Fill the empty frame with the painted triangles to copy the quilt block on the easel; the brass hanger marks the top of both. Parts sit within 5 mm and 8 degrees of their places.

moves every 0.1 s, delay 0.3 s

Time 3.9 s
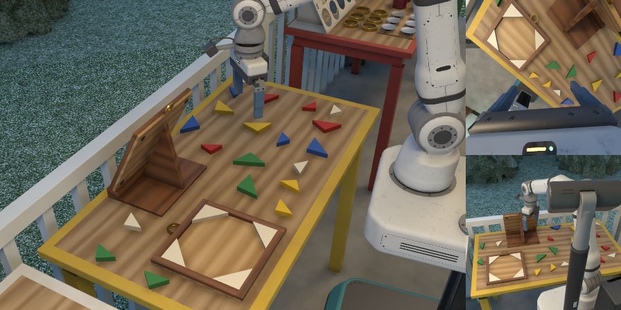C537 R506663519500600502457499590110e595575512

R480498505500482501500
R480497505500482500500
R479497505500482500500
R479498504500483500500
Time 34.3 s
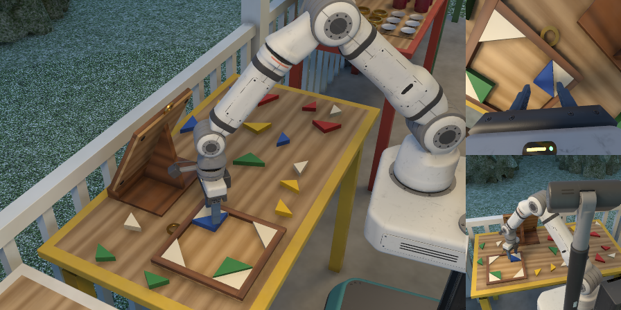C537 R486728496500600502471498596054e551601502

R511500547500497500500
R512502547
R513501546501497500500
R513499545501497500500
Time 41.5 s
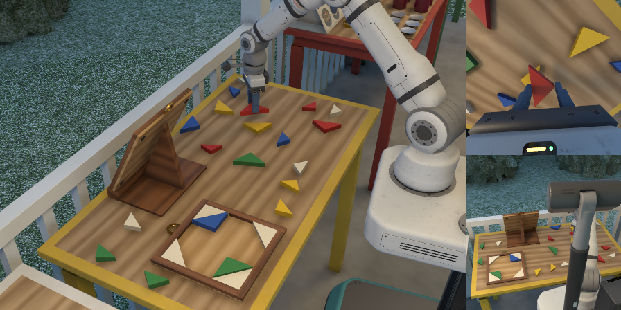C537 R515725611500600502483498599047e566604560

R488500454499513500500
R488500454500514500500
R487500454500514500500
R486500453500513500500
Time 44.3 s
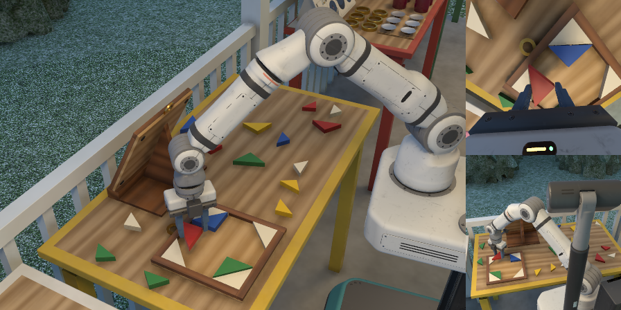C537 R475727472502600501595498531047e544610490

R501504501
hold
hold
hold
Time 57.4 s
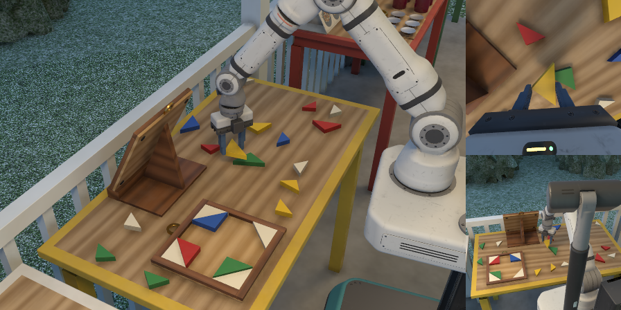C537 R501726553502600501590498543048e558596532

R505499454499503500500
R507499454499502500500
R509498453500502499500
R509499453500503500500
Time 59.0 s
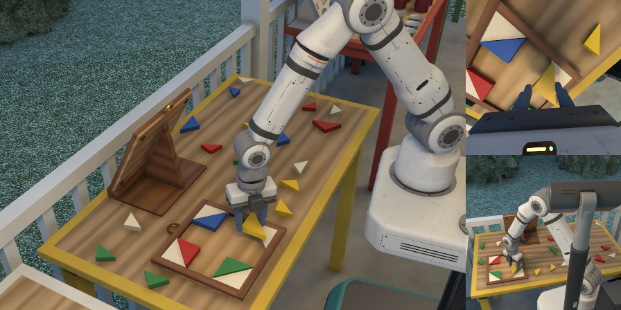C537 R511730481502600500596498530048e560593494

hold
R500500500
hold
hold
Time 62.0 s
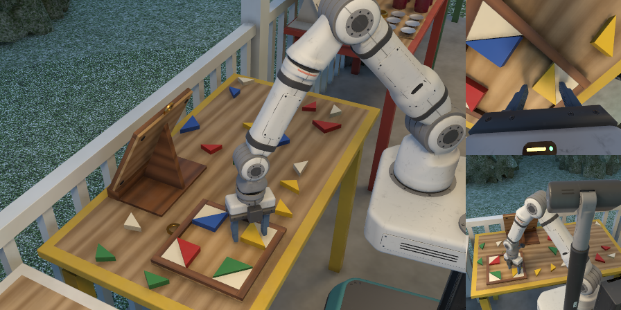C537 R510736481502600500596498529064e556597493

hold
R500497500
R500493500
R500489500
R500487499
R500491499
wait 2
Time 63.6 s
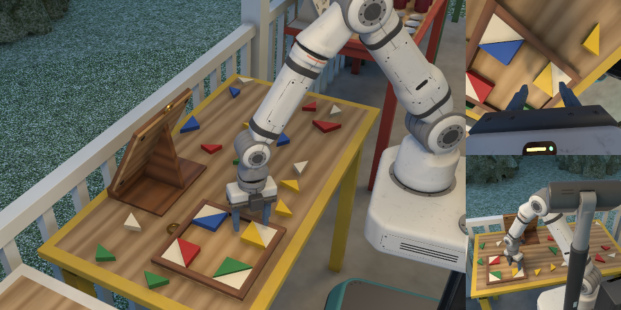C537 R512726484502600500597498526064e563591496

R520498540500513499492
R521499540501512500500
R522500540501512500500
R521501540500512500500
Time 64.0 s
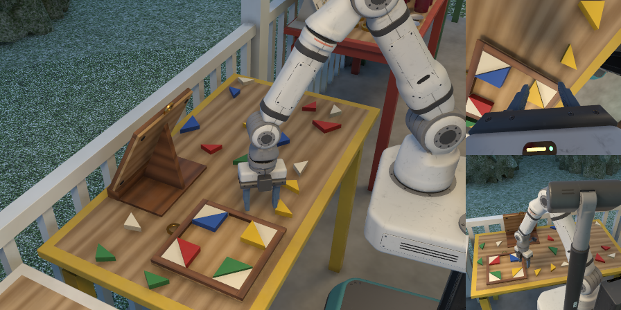C537 R520725500502600499600498509059e568586505

R520501541500512500496
R521500542501511500500
R521500542501512500500
R521500540501512500500
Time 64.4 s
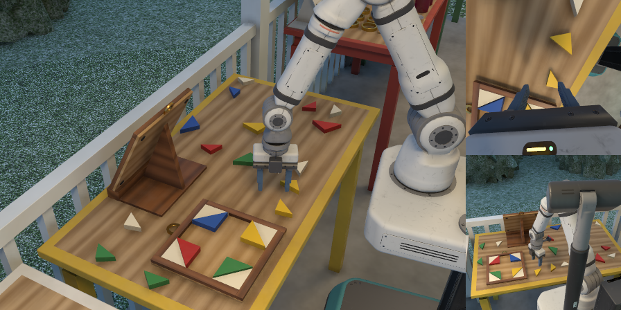C537 R529725517502600499600498491055e573584514

R521500539501512499497
R522499540500512499500
R522499541500512500500
R521502540501511500500
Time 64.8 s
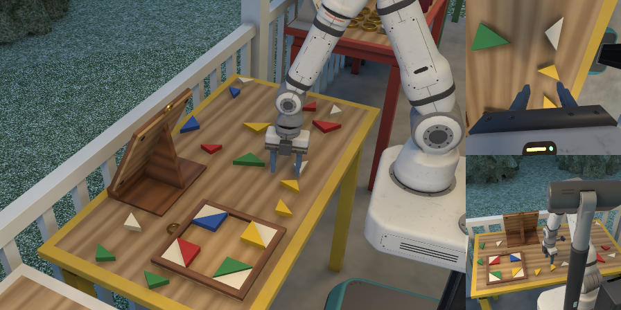C537 R538725532501600499597498476052e576582521

R519507536501510500500
R512516524501507499500
R505521511501503499503
R500518502
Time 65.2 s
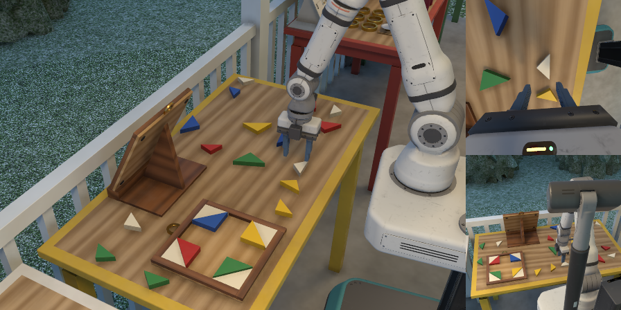C537 R548726551501600498591498458052e581582532

R500511500
R500505500500500500497
hold
R500500500
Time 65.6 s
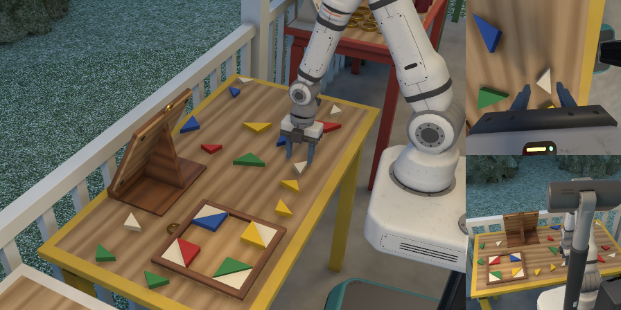C537 R549734554502600499589498455055e576586538

hold
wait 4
R500502500500500500503
R500505500500500500494
R500508500
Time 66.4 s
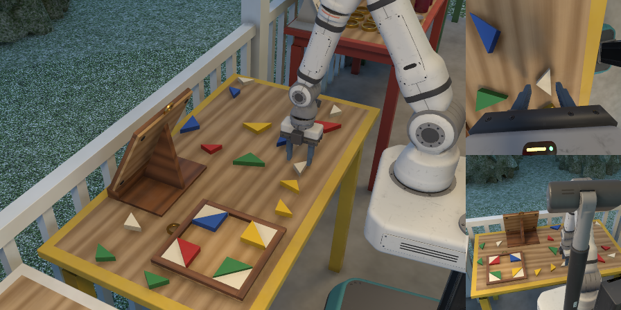C537 R549734554502600499589498455050e575587538

R500509499500501501491
R500508499
R500506500500500500500
R500504500
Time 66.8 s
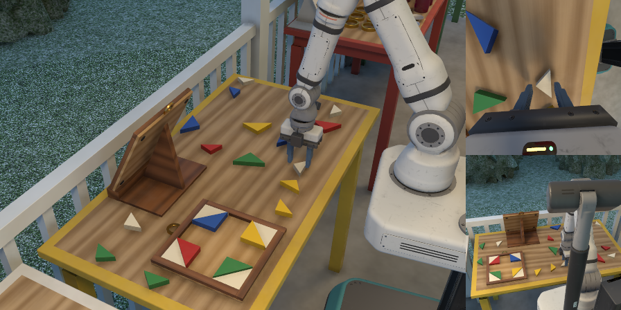C537 R549737554502600499589498455043e573589539

hold
hold
R500499500500500500487
hold
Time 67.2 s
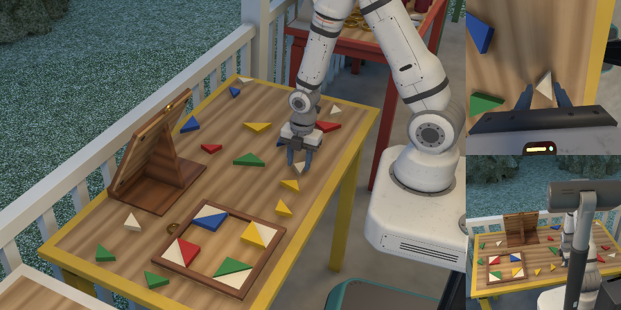C537 R549739554502600499589498455043e571590540

hold
hold
hold
hold
hold
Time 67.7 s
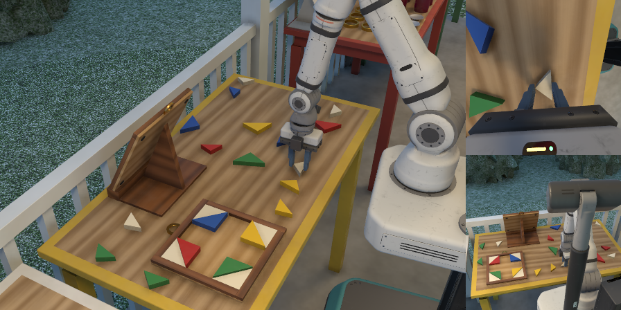C537 R549739553502600499589498455033e571590540

hold
R500497500
R500492500
R500485500
R499479499
R497474493
R493473485
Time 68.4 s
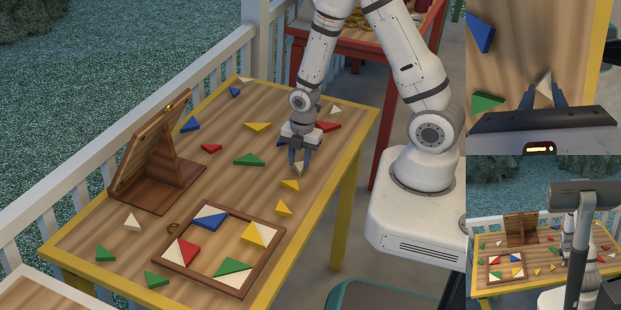C537 R549737553502600499589498455033e574588538

R488483473
R483495464
R480499459
R480498456
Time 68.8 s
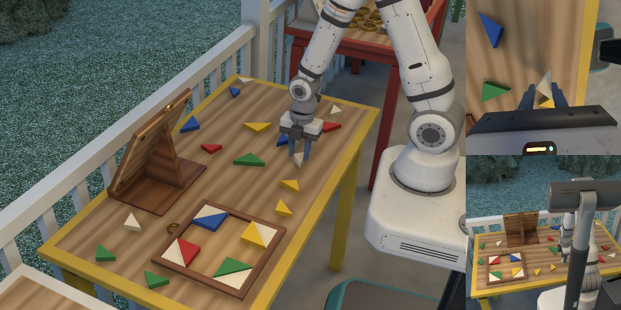C537 R547726549501600499589498455033e581582530

R482499455
R482502456499501500500
R482502457
R482500456
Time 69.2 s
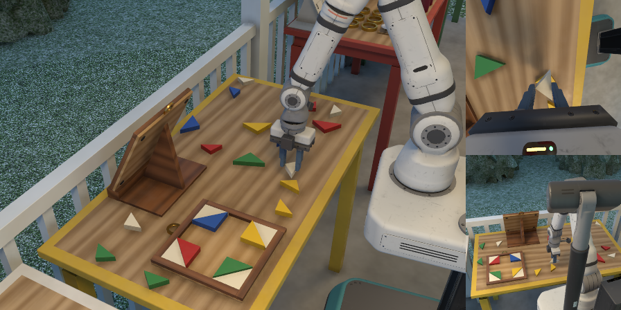C537 R539725531502600499589498455033e577582520

R483499455
R482500455
R482500456
R483500456
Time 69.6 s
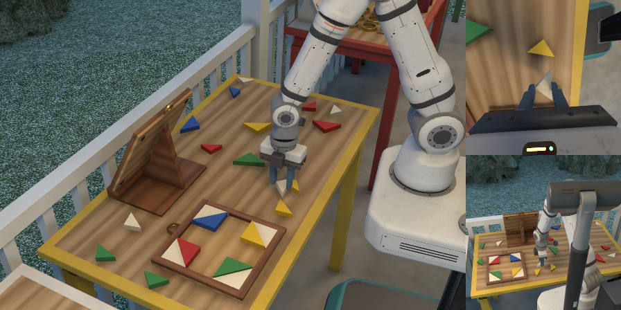C537 R531725512502600499589498454033e573584510

R483501456
R483501456
R483501456500501500500
R483500457
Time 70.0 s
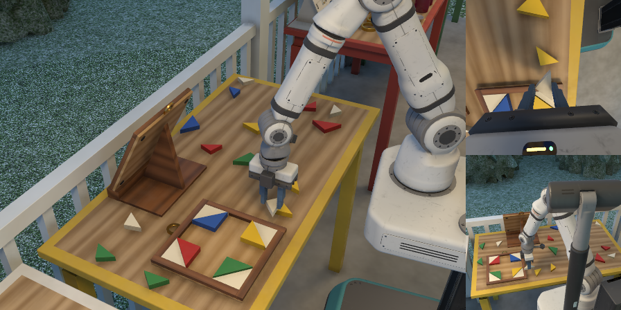C537 R523725493502600499589498454033e569586500

R484501460
R485503465499500501500
R489509475
R494514485
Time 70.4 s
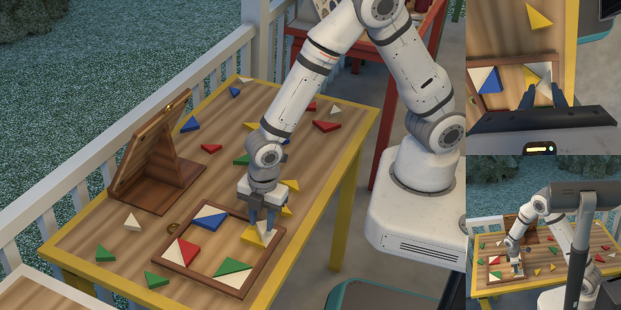C537 R516726474502600500588498453033e565591490

R497513494
R499509499
hold
R500501500
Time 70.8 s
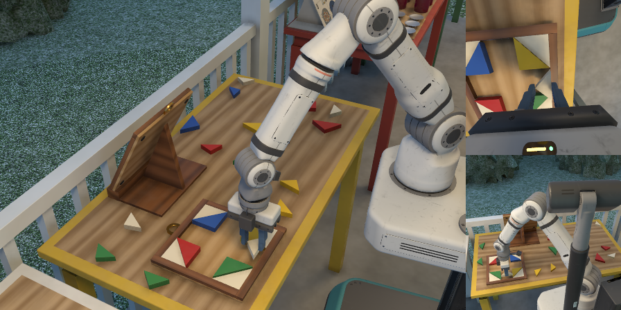C537 R512730465502600499588498453033e561595486

hold
hold
hold
hold
hold
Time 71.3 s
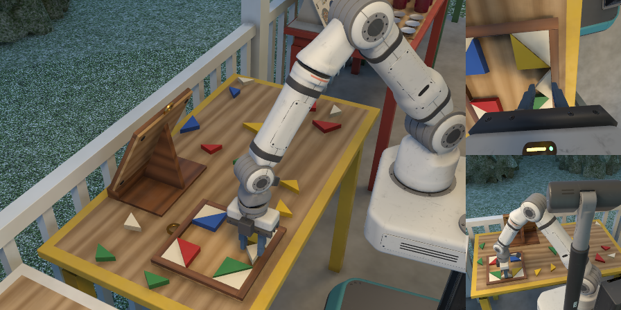C537 R511732465501600499588498453033e560596485

R501501500
R500502500
R500502500
R500503500
R501504501
R500504501
R500504500
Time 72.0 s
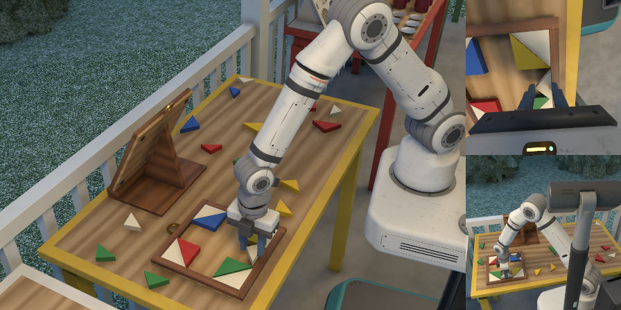C537 R511733465501600499588498453033e559596485

R500504499500501500500
R500505500
R500505500
R500503500
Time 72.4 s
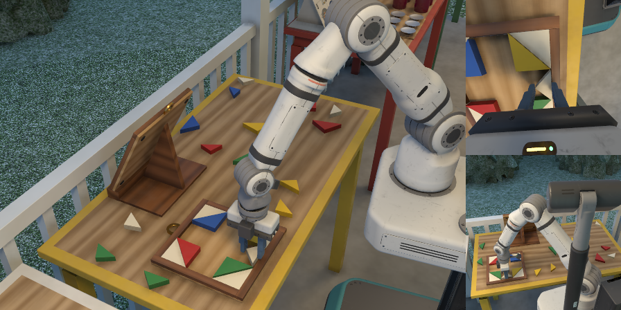C537 R511735465501600499588498453033e558597485

R501501499
hold
hold
hold
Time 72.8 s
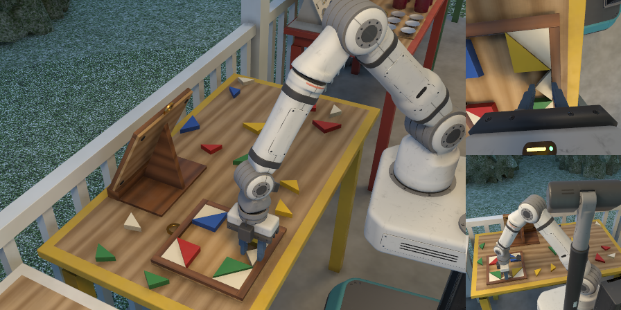C537 R511736465501600499588498452033e557598484

hold
hold
hold
R500500500500500500516
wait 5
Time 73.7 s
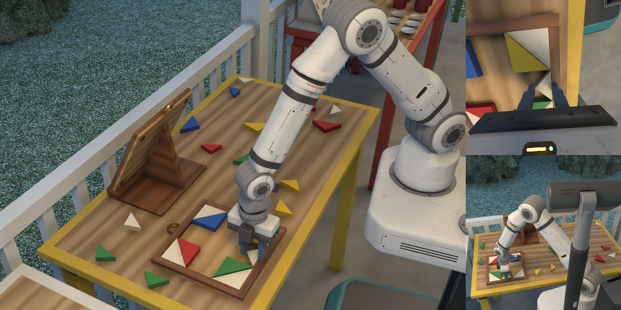C537 R512736465501600499588498452044e557598484

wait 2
R500497500
R500493500
R500488501
R500486501
R501490500
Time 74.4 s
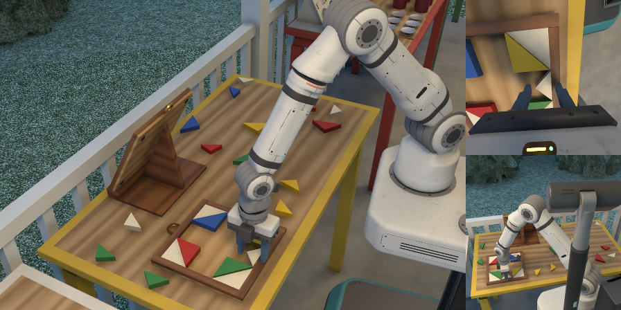C537 R512736465502600499588498452049e558598484

hold
hold
hold
R500496500
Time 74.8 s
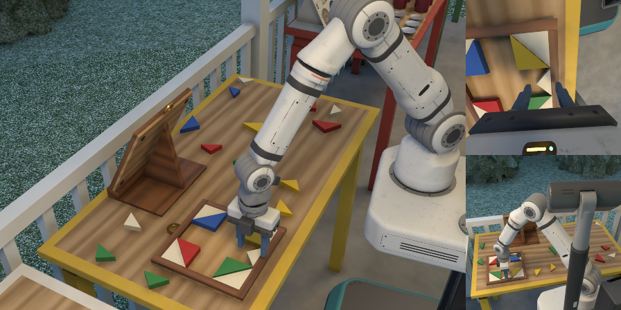C537 R512731465501600499588498452049e561595486

R501491501
R503486506
R507485514500499500500
R512490529
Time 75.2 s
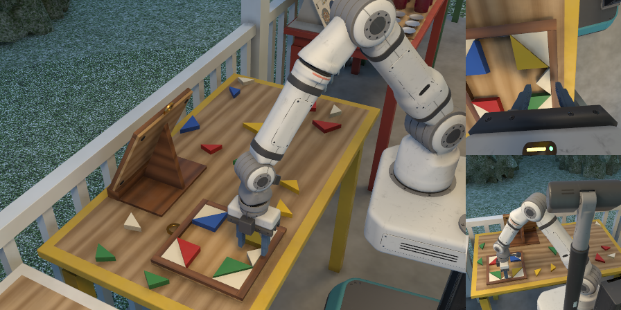C537 R512730465501600499588498452049e561595486

R517497541500499500500
R520499544
R521499542500499500500
R521500543
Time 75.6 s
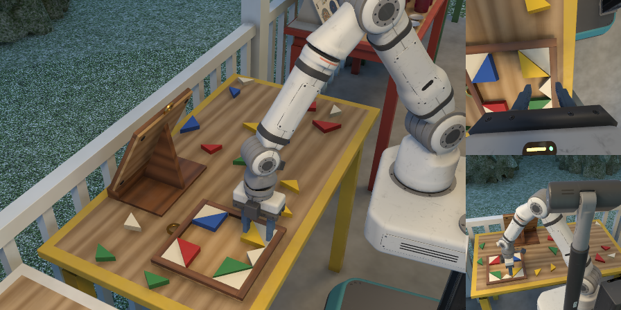C537 R517725476501600498589498454049e567589493

R521501545501499499500
R521500544501499499500
R521499543501499500500
R520499543500499500500
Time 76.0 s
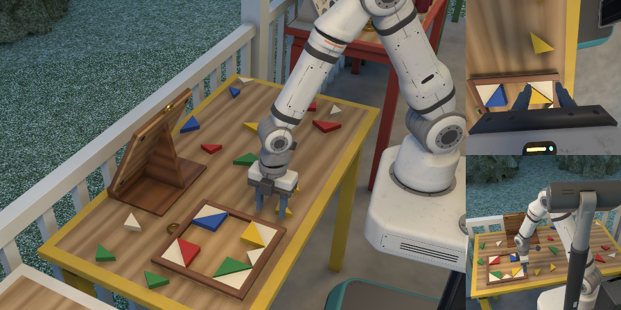C537 R526725495502600498589498455049e571585503

R519499542500499500500
R520500542501499500500
R521501542501499500500
R521501543
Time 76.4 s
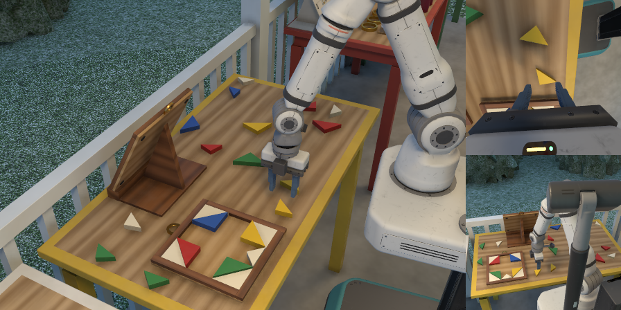C537 R535725514502600498590498456049e576582512

R520500545501499500500
R519500545501498500500
R519500545
R520500544
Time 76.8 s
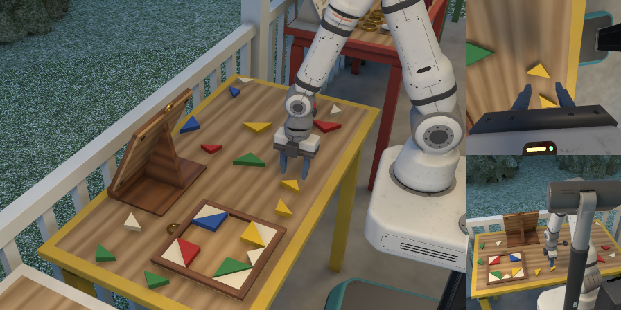C537 R544725532501600498590498457049e580581522

R521500543501499499500
R521500544
R521501546501499500500
R520500546500499500500
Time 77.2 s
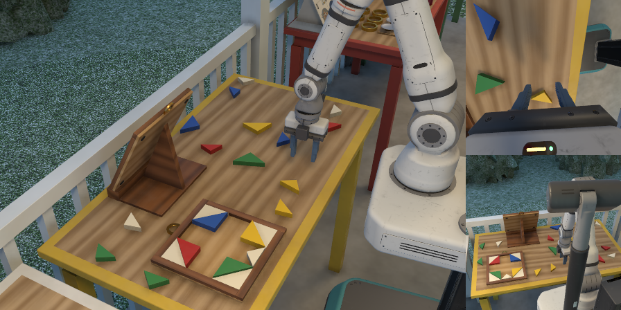C537 R553725551501600498591498459049e585581532

R519499546
R519499546501499499500
R519500546
R519501545501499500500
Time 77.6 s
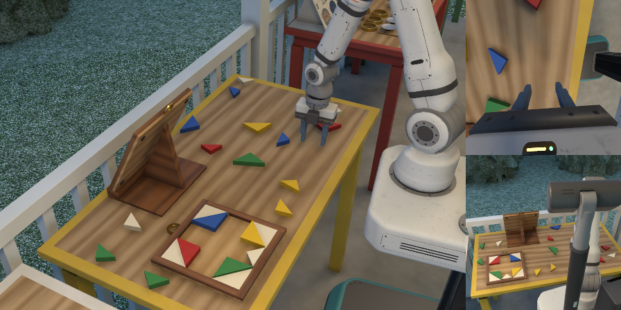C537 R562725571501600498592498460049e590582542

R519501544501498500500
R519500544
R521499543500499499500
R522499543
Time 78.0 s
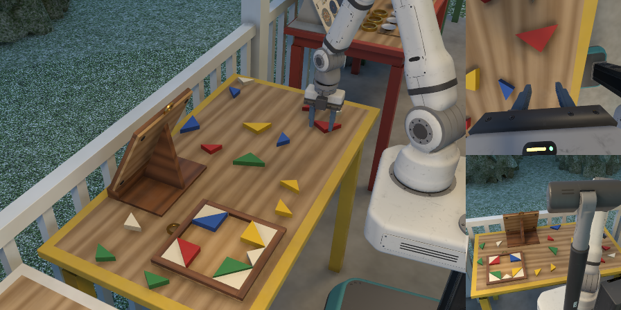C537 R571726590501600499593499462049e594584552

R523499542501499500500
R522498543501499500500
R521498544
R519502544500499499500
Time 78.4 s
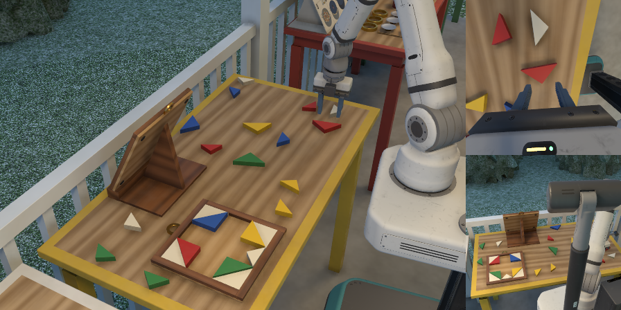C537 R581725608501600498593498463049e600588561

R517507539
R510516526501499500500
R504522512501499500500
R500520504
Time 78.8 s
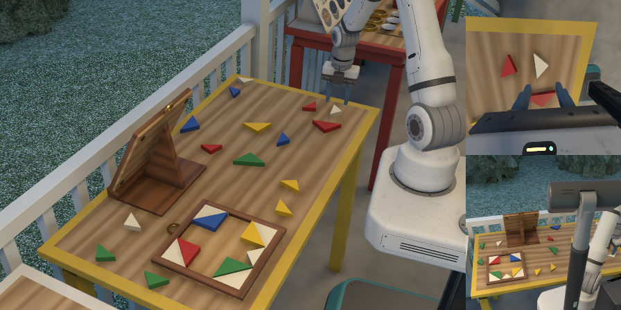C537 R588726624502600498593498465049e603592568

R499513501
R499506500
hold
hold
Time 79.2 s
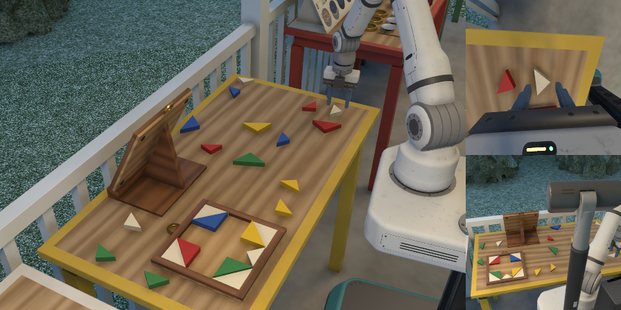C537 R590734630502600499594498465049e603599577

hold
R500502500500500500503
R500505501500500500495
R500507501
R500508501500501500490
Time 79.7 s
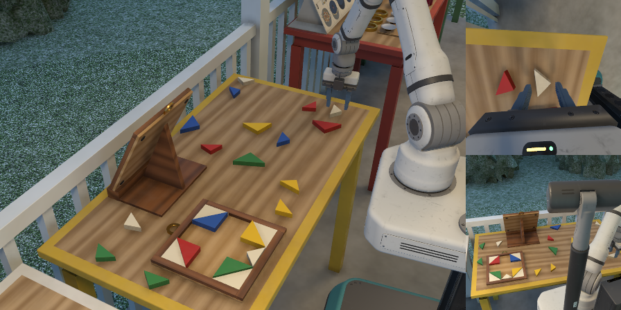C537 R590735630502600499594498465049e603599577

R500507500
R500505500
hold
hold
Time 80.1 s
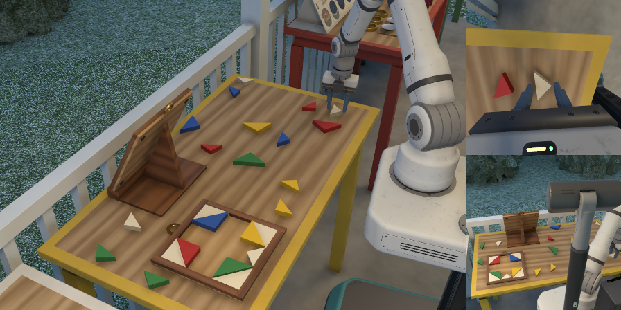C537 R590738630502600499593498465042e602602580

R500500500500500500487
hold
hold
hold
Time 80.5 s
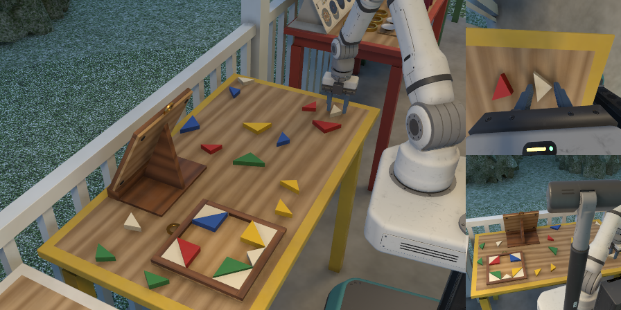C537 R590739630502600499593498465034e602602580

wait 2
R500497500
R500492500
R501484501
R500478500500499500500
R496474494500498500500
